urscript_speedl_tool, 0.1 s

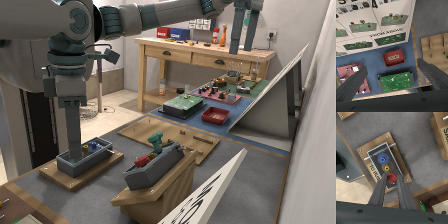R -180 278 441, -1 100 0, 41 0 -91, 25. L 243 81 782, 0 100 0, -57 0 -82, 128. Camera 342, 3 38 93, 100 -8 0

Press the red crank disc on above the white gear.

speedl(in_tool([0.000, 0.000, 0.010, 0.00, 0.00, 0.00]), a=5) # right
rq_move(228) # right
speedl(in_tool([0.000, 0.000, 0.000, 0.00, 0.00, 0.00]), a=5) # left
rq_move(0) # left
